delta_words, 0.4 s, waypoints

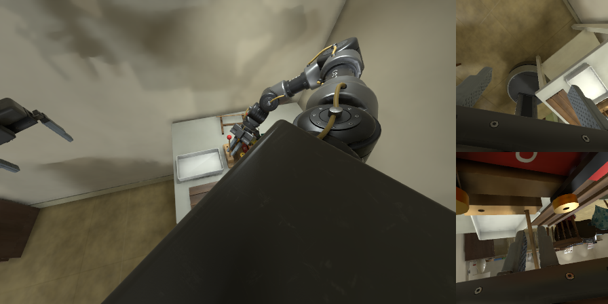R 15 600 388, -56 64 -53, 69 0 -72, 17. L -473 322 209, 0 100 0, 66 0 75, 110. Base. Head -49 57. Camera 695, 0 84 54, 100 0 0

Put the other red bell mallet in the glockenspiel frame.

R right 4 up 3 away 4 tipaway 0 L right 0 B500500500 E501500
